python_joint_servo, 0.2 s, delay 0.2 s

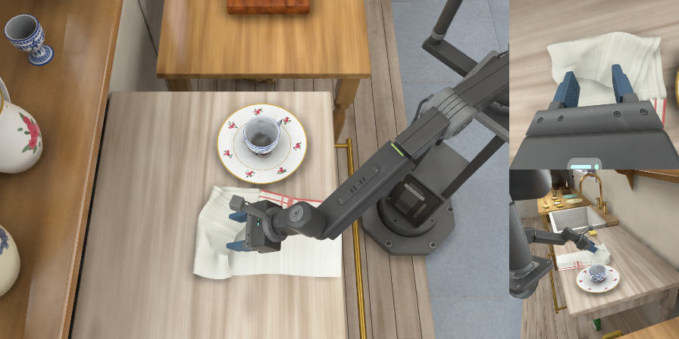R joints 7 69 51 -59 35 -96, 706 -200 55, 50 -56 -66, -74 -67 0, 54. Camera 862 46 1039, -27 -30 -92, -72 70 -2
arm.servo_j([0.118, 1.212, 0.884, -1.037, 0.613, -1.670])
arm.gripper.move(0.054)

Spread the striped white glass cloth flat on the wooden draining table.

arm.servo_j([0.129, 1.279, 0.807, -1.087, 0.623, -1.622])
arm.gripper.move(0.050)
